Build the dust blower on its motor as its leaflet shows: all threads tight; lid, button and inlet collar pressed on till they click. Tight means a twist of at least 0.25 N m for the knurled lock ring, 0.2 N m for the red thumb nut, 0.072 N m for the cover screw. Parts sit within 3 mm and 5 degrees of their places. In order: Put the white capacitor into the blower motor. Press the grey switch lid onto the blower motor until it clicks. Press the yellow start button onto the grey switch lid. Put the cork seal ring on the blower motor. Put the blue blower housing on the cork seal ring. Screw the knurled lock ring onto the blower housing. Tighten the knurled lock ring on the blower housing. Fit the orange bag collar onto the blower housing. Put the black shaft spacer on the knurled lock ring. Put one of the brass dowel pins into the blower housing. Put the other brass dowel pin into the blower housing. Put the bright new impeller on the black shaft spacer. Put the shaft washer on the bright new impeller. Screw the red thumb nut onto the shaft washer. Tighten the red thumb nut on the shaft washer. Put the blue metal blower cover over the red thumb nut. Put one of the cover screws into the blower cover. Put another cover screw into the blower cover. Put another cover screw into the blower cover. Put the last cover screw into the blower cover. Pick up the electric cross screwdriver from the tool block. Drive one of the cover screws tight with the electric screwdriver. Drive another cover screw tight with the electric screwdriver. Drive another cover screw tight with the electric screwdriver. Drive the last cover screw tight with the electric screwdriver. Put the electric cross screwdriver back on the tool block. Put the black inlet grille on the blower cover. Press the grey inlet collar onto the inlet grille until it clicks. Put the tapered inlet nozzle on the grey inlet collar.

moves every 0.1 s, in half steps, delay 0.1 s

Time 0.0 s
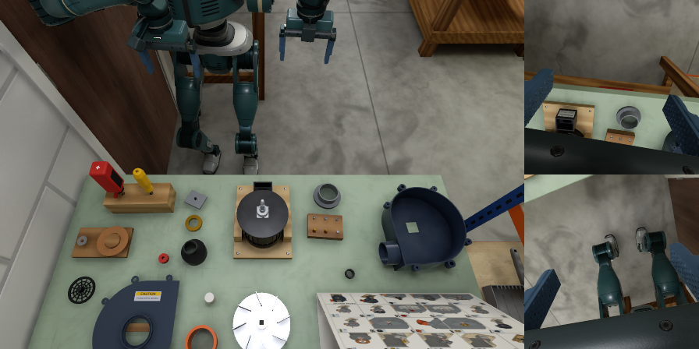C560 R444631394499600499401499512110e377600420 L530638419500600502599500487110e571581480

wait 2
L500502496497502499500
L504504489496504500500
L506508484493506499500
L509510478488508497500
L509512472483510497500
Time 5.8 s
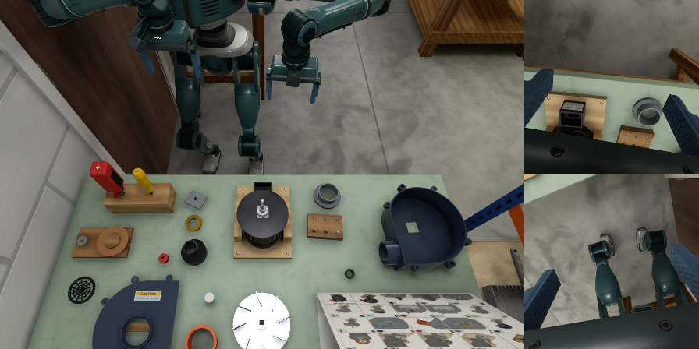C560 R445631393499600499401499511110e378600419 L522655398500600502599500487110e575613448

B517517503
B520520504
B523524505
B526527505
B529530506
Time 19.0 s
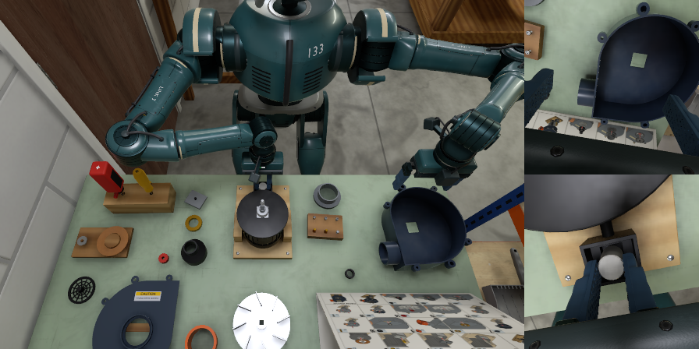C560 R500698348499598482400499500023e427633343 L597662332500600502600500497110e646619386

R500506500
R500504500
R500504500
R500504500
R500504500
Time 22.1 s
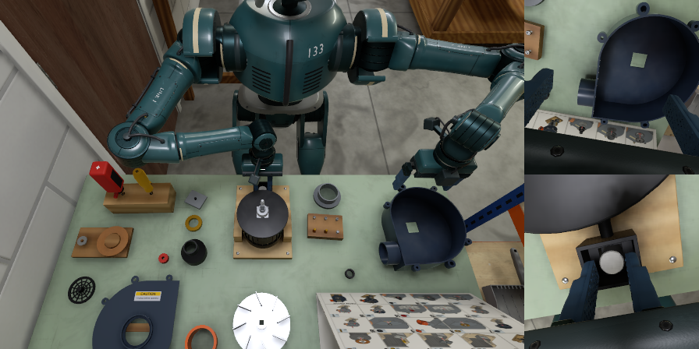C560 R500700348500598482400500500028e427635343 L597662332500600502600500497110e646619386

R496438482500502500500
R493426470
R490416460500502500540
R488406455500504500540
R485400450498504501540
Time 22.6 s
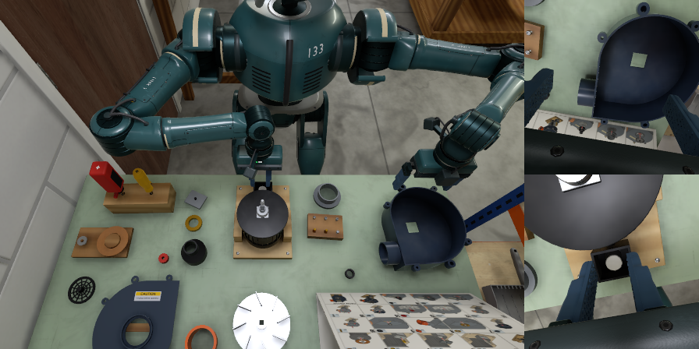C560 R498679341499598482400500502035e423624344 L597662332500600502600500497110e646619386

R483400444499504503532
R478404435501506502500
R475414428498506501500
R471430421497506499500
R469446415498508501500
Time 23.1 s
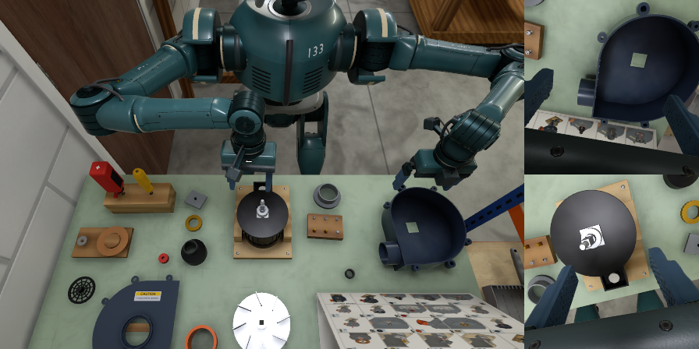C560 R492653323498598481400499507072e419611348 L597662332500600502600500497110e646619386

R461470412498510501500
R454496411496510502500
R447520421496512502500e487508506
R442536439496514502500
R438546467494516501500
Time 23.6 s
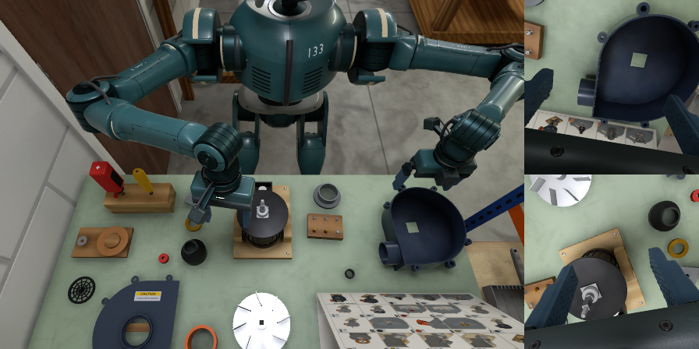C560 R479650301495598480401499517072e418610349 L597662332500600502600500497110e646619386

R429554500494518501500
R429554533496518502500
R438550560496516502500
R444544579498514501500
R450538590498512501500
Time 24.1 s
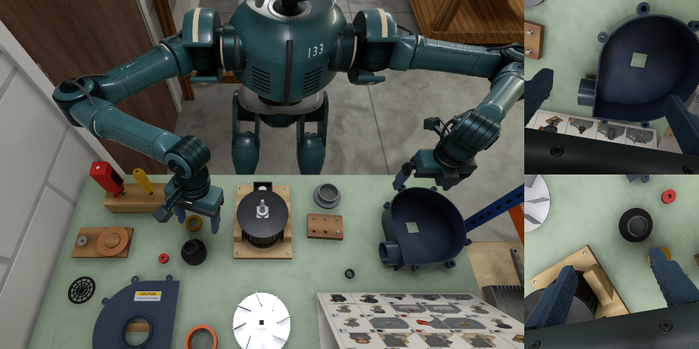C560 R461664307491597477405499532072e404618359 L597662332500600502600500497110e646619386

R454540595498510501500
R459546597500508500500
R466554591500508500500
R470562583500506500500
R476572571500506500500
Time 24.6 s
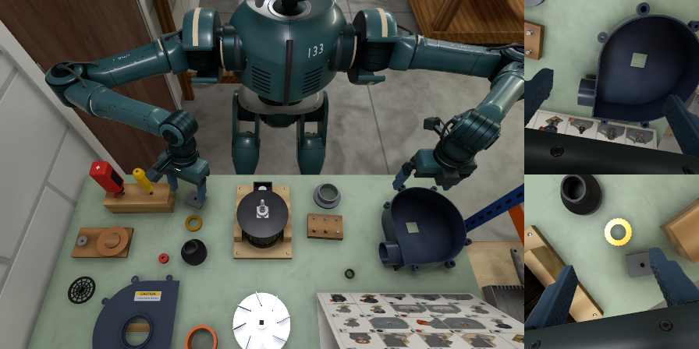C560 R450677333489596476408499540072e389624378 L597662332500600502600500497110e646619386

R480578560
R484580545501502502500
R489580532500502500500e497514517
R494576520500502500500e498516505
R498570510e504524494
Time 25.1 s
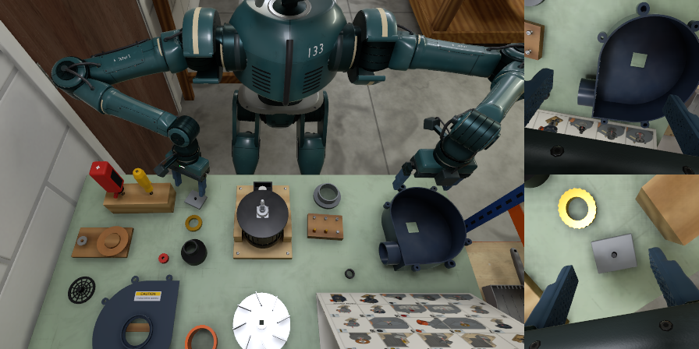C560 R445699346488596476410499543072e384630390 L597662332500600502600500497110e646619386

R500566504e506524489
R500556500e505516487
R501540497
R501526497
R502516499
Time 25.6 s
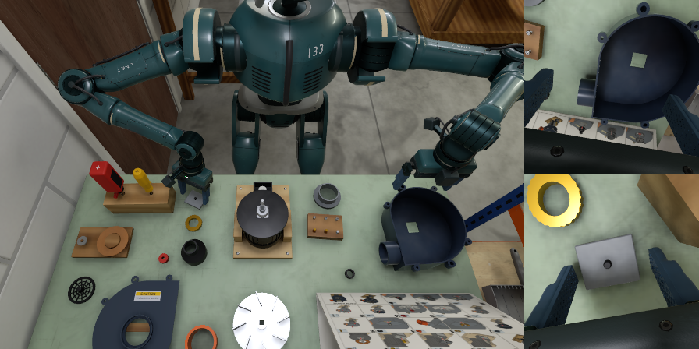C560 R445714347488596476410499543072e386636387 L597662332500600502600500497110e646619386

hold
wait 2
R501500497
R505500496500502500500
R503498496
R502500499500500500474
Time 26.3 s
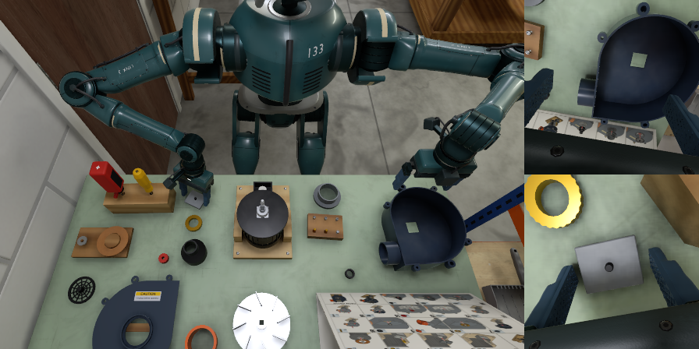C560 R446715346487596476410499544072e387637386 L597662332500600502600500497110e646619386

R500500500
hold
hold
hold
hold
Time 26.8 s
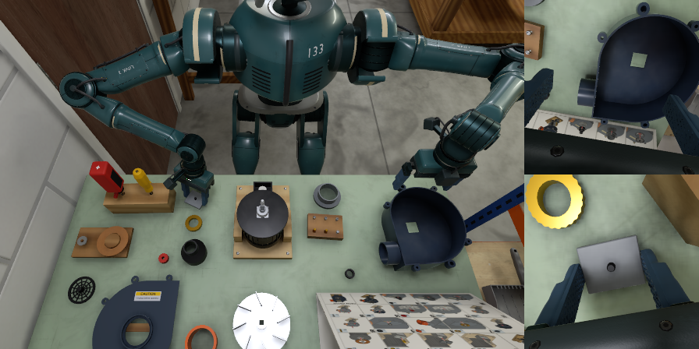C560 R446715346487596476410499544057e387637385 L597662332500600502600500497110e646619386

R500498500
R500492500
R501482502
R501468502
R499452498
R499438498
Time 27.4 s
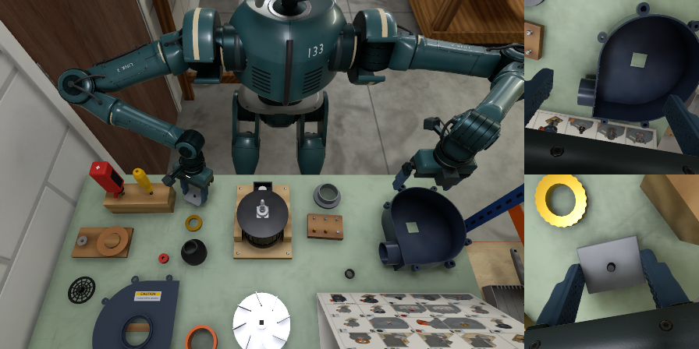C560 R446710346488596476410499544057e386635387 L597662332500600502600500497110e646619386

R499430498
R502428490
R508430479500498500500
R515436457500496500500
R524444438500496500500
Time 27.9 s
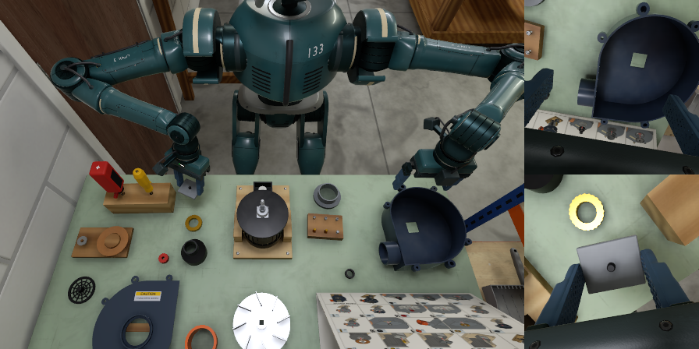C560 R447691343488596476410499543057e385629388 L597662332500600502600500497110e646619386

R533450420500494500500e532478427
R539458409500492500500e543478422
R543464403500492500500e549484422
R545466399500490500500e554484426 Le500500500
R552468398498488501500
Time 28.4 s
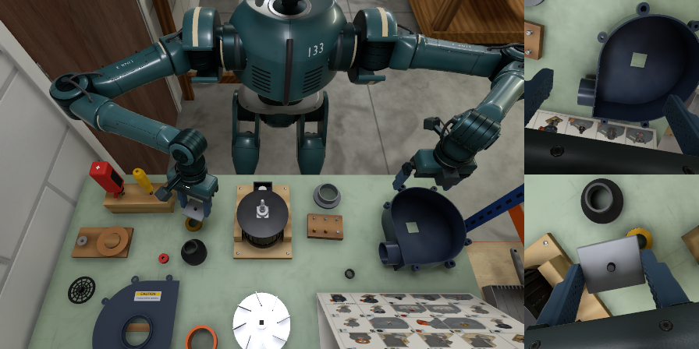C560 R457678319489597476407499537057e394624369 L597662332500600502600500497110e646619386

R555468406497488499500
R561458423497488499500
R567446444497486499500
R572436479498482501500
R572436512500482500500
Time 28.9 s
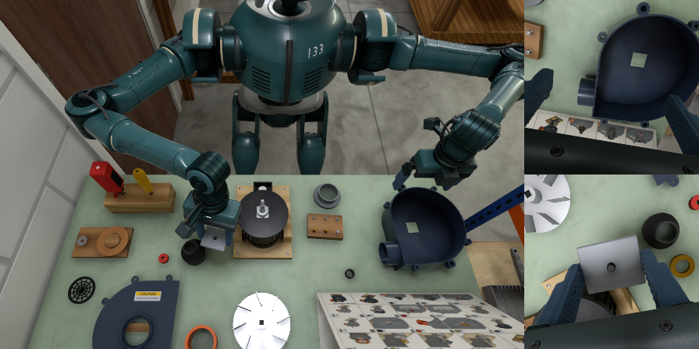C560 R474666298493596475403499525057e411619352 L597662332500600502600500497110e646619386

R567442544500484500500
R557452568500486500500
R546468589500486500500
R541482602500488500500e507474501
R534504601502490499500e508484498
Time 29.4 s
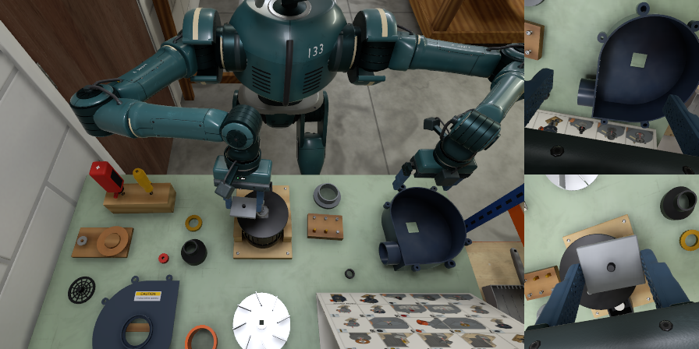C560 R491653315496596473401499510057e419612348 L597662332500600502600500497110e646619386

R530524596502492499500
R524542588502494499500
R520554581502494499500
R519564573502494499500
R517570560500496500500
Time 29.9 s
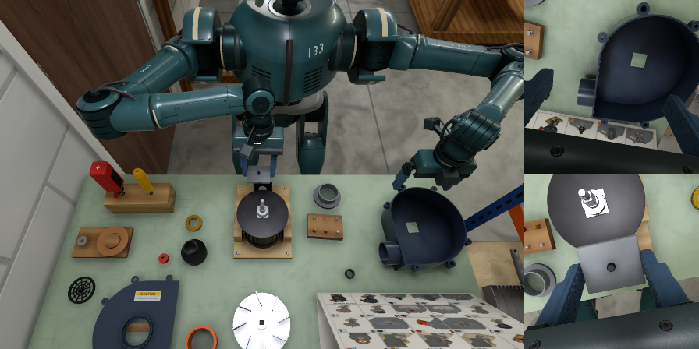C560 R498663340498596473400499503057e423612345 L597662332500600502600500497110e646619386

R513568542500496500500
R508562527
R506558513
R504556505
R501556502
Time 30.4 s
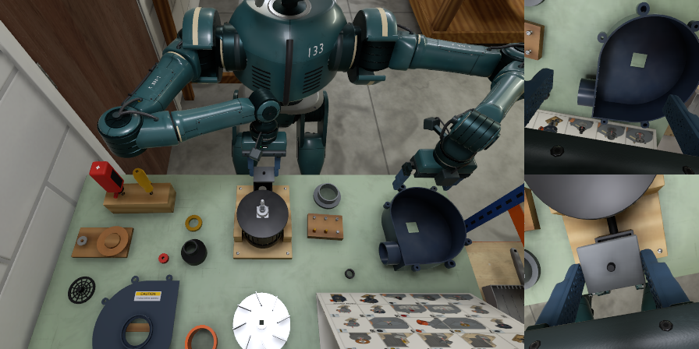C560 R501681349499596473400499501057e429621341 L597662332500600502600500497110e646619386

R498554501
R498546501
R498534501
R498524501
R497514499
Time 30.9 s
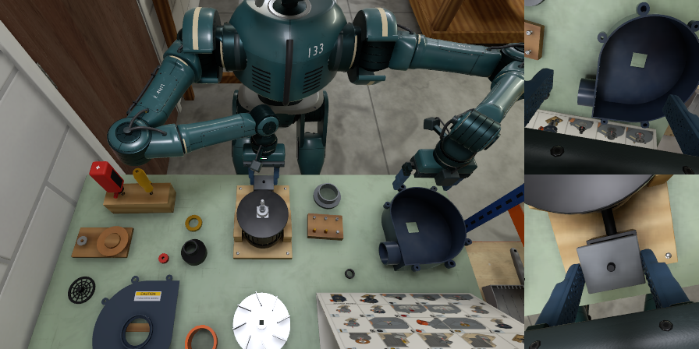C560 R501693349499596473400499501057e430630341 L597662332500600502600500497110e646619386

hold
R500502500
hold
R500500500
hold
R499502498
R499504498
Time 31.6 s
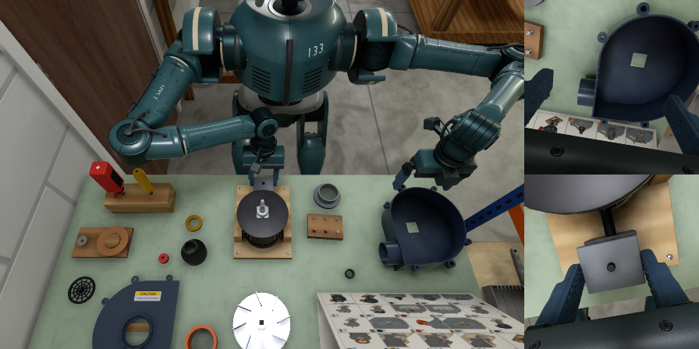C560 R501695349499596473400499501057e430631341 L597662332500600502600500497110e646619386

R497506499
R497510499
R497512499
R499510498
R500510500
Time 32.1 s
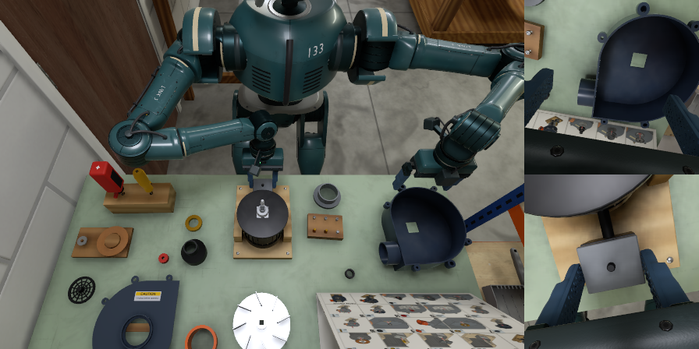C560 R500697348499596473400499501057e429632342 L597662332500600502600500497110e646619386

R500510500
hold
R501502497
R502502499500498500500
hold
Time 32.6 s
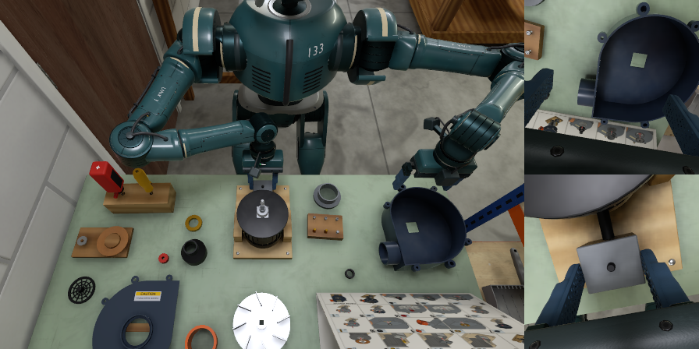C560 R500699348499596473400499500057e429633342 L597662332500600502600500497110e646619386

R501500502500500500500
R501500502500502500500
hold
R501500502
R499500503
R498500501500498500500
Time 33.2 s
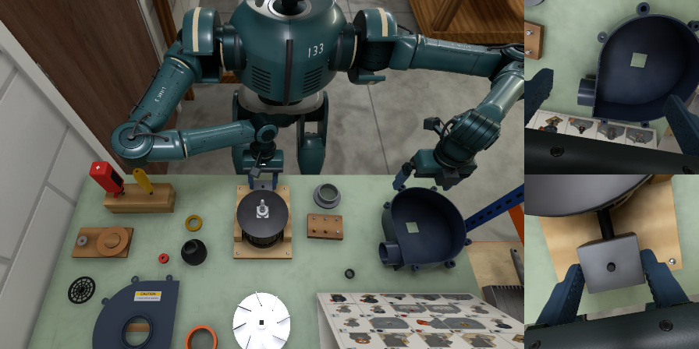C560 R500699348499596473400499501057e430633342 L597662332500600502600500497110e646619386

R496500502
R496498502
R497498499
R497498499501502502500
R498500496
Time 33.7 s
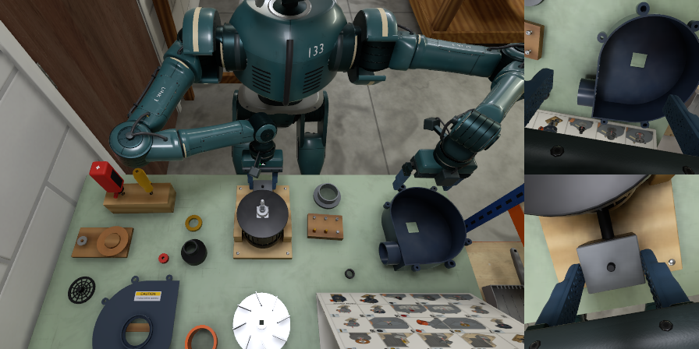C560 R500699348499596473400499500057e429633342 L597662332500600502600500497110e646619386

R499500498500500500500
hold
hold
R498504501
R501506502
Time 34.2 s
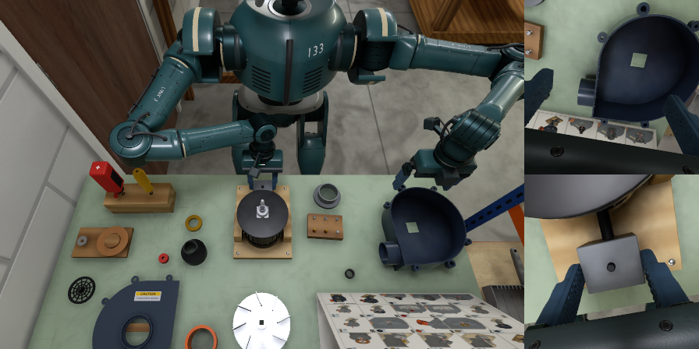C560 R500699348499596473400499500057e429633342 L597662332500600502600500497110e646619386

R500508500
R500512500
R500514500
R500500500500500500500
hold
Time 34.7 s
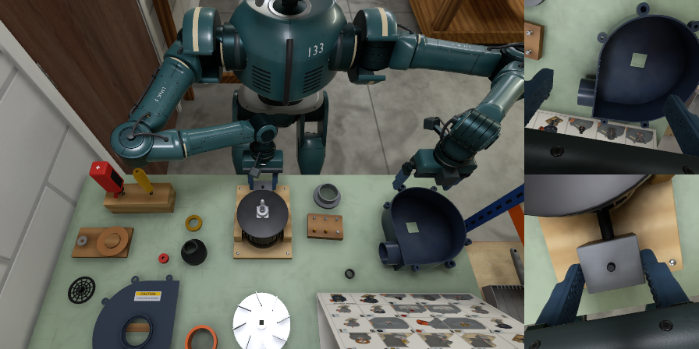C560 R500699348499596473400499500057e429634342 L597662332500600502600500497110e646619386

hold
hold
hold
hold
R500500500500500500514
R500500500502500499512
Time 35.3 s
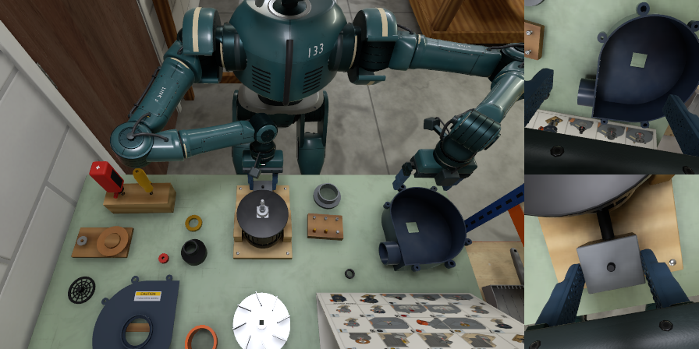C560 R500699348499596473400499500058e429634342 L597662332500600502600500497110e646619386

hold
R500500500500500500500
R500498500
R498494501
R498490501
R499480498
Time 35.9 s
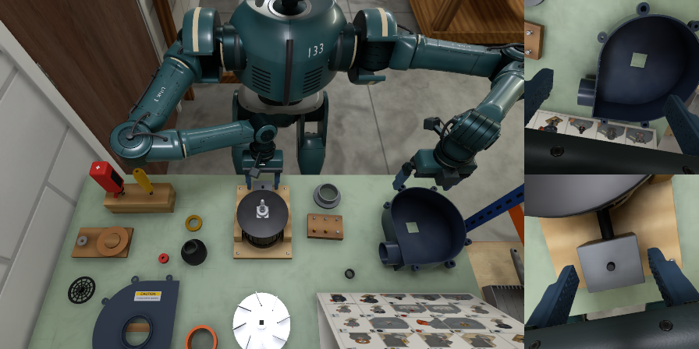C560 R500699348499596474400499500069e429633342 L597662332500600502600500497110e646619386

R499470498
R496458497
R491446495500500500466
R476430491
R463420487
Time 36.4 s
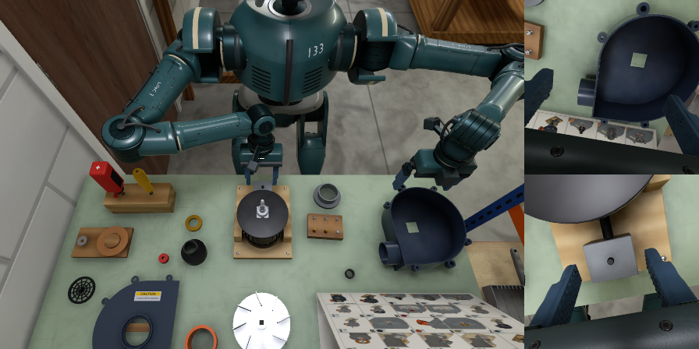C560 R499689348499596473400499500060e427627342 L597662332500600502600500497110e646619386

R446422479503500501500
R434432473
R422446470503500501500
R413456470
R403464473503500501500
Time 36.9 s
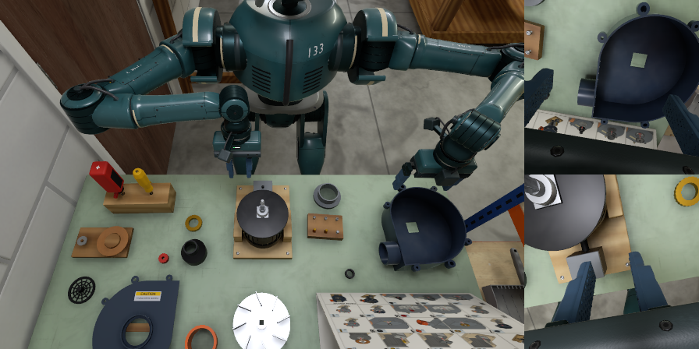C560 R483669342499597475400499500035e407617355 L597662332500600502600500497110e646619386

R394470477
R389474490503500501500
R391476503503502501500
R394474515503502501500
R394472523503500501500
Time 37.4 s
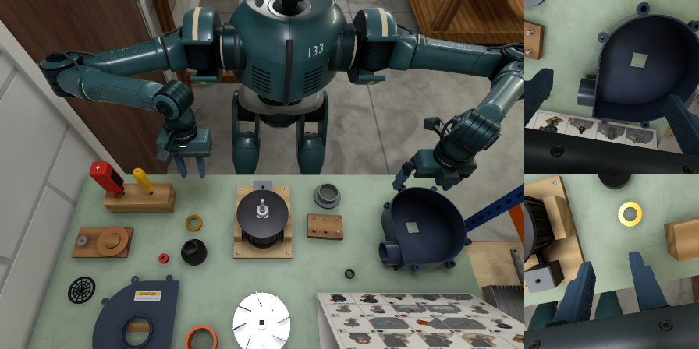C560 R454661338500597477400500500035e387619384 L597662332500600502600500497110e646619386

R395478532503500501500
R400488536503500501500
R404504541504500503500
R415522545505500502500
R430546540e510526591 Le500498500
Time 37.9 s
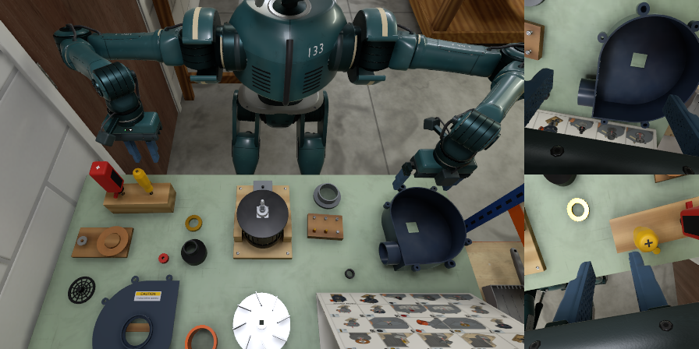C560 R425657347500598480400500500035e381625416 L597662332500600502600500497110e646619386

R445566533e514524582
R458586524e515514570
R466602522e517500554
R474612519e513496538
R479612517e508496521 Le502502499
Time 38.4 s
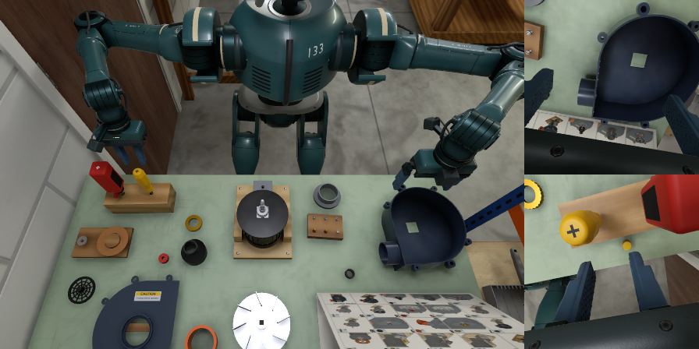C560 R411677356499598481400499500035e385629437 L597662332500600502600500497110e646618386

R483602515500500500500e504498509
R487586510
R493566508
R497544504
R501524502
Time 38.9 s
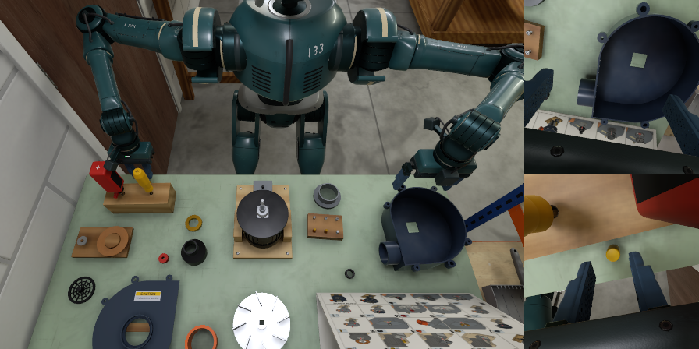C560 R406703359499598482400499500035e385627439 L597662332500600502600500497110e646619386

R502510499
R500504500
hold
hold
hold
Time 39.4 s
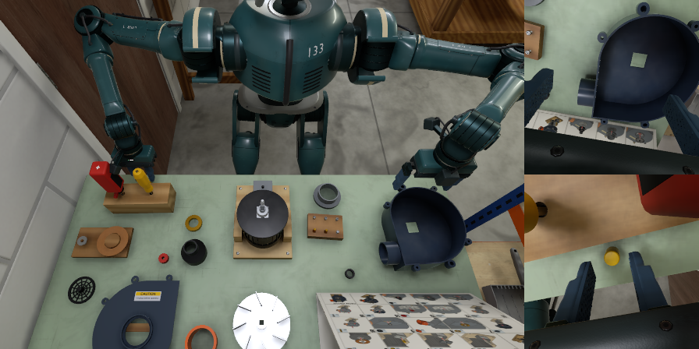C560 R407706360499598481400499500035e385627438 L597662332500600502600500497110e646619386

R501508497
R501518497
R501528502
R501532502
R499530503
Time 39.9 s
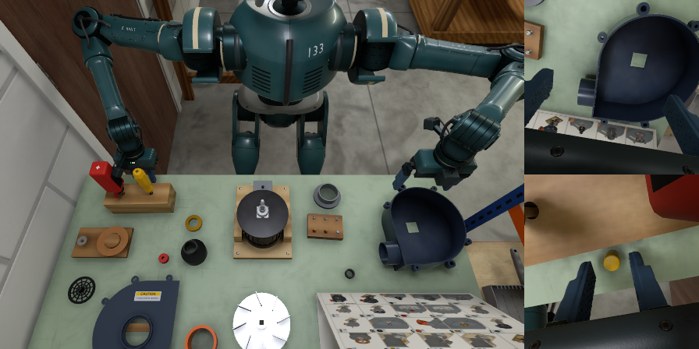C560 R407711360499598481400499500035e384627436 L597662332500600502600500497110e646619386

R499524503
R500514500
hold
R500500500
hold
R500500500503500501473
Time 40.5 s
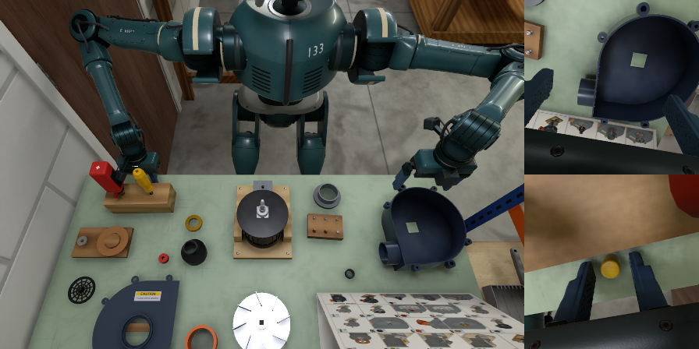C560 R407715360499598481400499500035e383627433 L597662332500600502600500497110e646619386

hold
R500500500500500500500
hold
hold
hold
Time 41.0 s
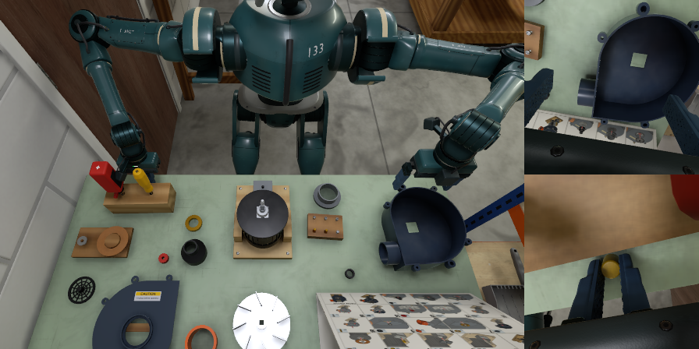C560 R407715360499598482400499500016e383627433 L597662332500600502600500497110e646619386

hold
R500498500
R501498497
R501494497
R500490500e503506512
R502480499
R503468496
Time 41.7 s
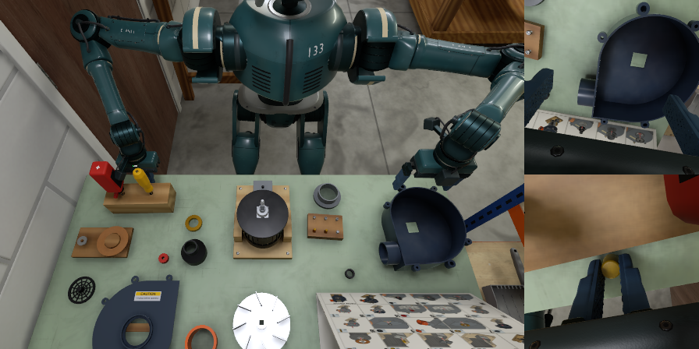C560 R407714360499598482400499500016e383627433 L597662332500600502600500497110e646619386

R505452496
R507432492
R511408490e505506520
R515392491e503508512
R516384492e500508500
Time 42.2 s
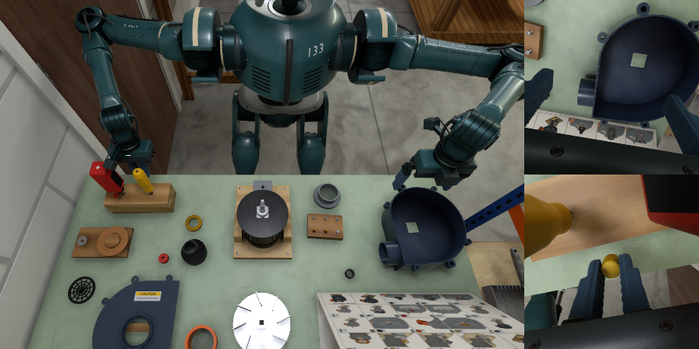C560 R409694358499598482400499501016e385628438 L597662332500600502600500497110e646619386

R516384492e495508489
R518388491e491506471
R520392486
R525396482
R531400477
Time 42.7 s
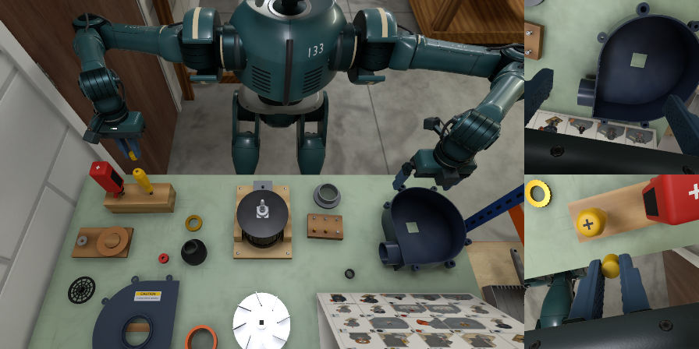C560 R414663355499598482400499500016e383629433 L597662332500600502600500497110e646619386

R542420471
R554446465
R571474458
R584498454
R592514457
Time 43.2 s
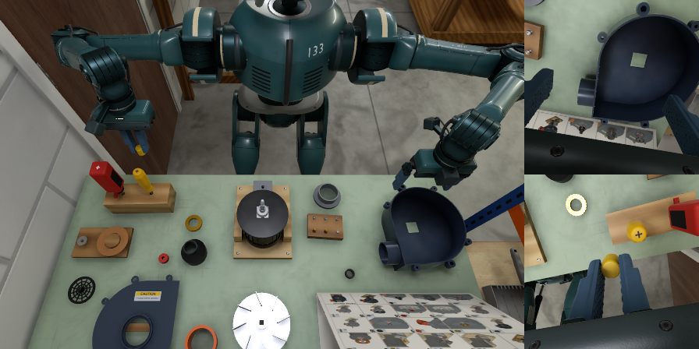C560 R429647346499598482400499500016e381623410 L597662332500600502600500497110e646619386

R597522463e524474400
R604528471e531476401
R609530482e540476402
R610534495
R609534502
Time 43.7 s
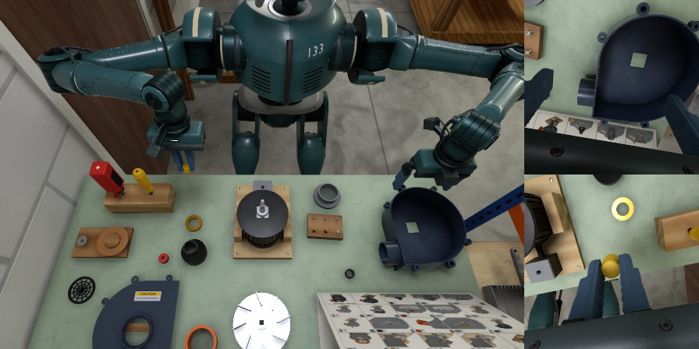C560 R457655338498598482400498501016e389616381 L597662332500600502600500497110e646619386

R605534512
R602536520
R596546525
R587558530499500498500
R573574528e573524444
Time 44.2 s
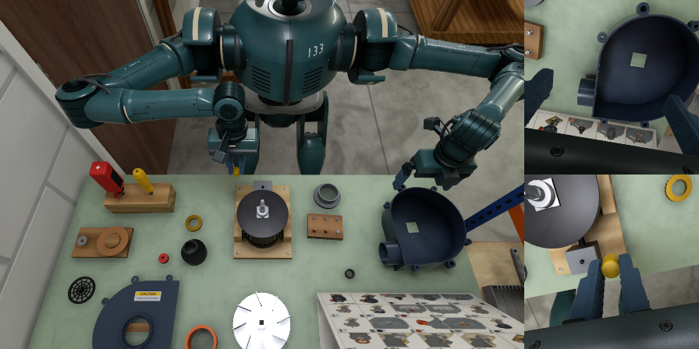C560 R486666342498598482400498501016e408614355 L597662332500600502600500497110e646619386

R562586524
R547584520
R534576517
R523558511
R511540506
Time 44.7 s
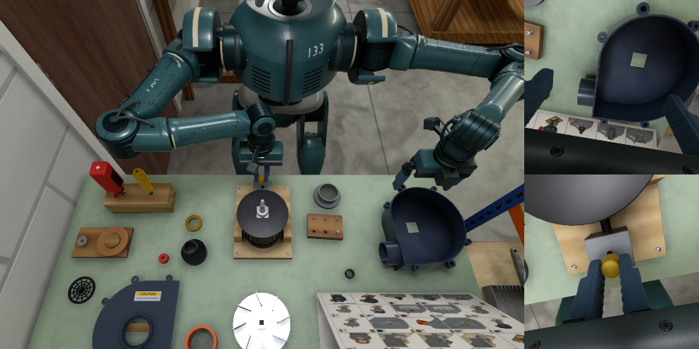C560 R500688348499598482400499500016e426625343 L597662332500600502600500497110e646619386

R505522502
R500510500
hold
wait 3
R499502498
R499506498
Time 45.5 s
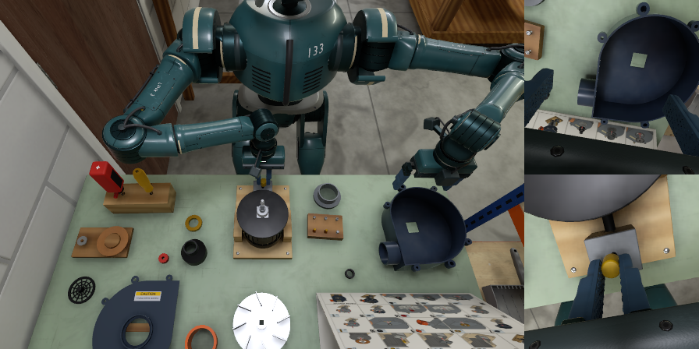C560 R500692349499598482400499501016e428629342 L597662332500600502600500497110e646619386

R499508498
R497510499
R497510499
R499510498
R500510500
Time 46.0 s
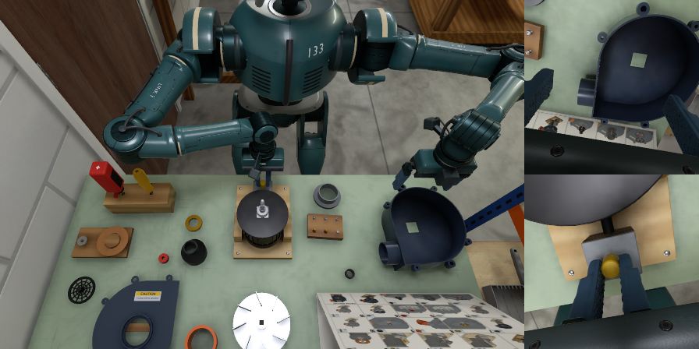C560 R500694348499598482400499501016e427630342 L597662332500600502600500497110e646619386

R500510500
R500508500
R498508501
R498510501
R498512501
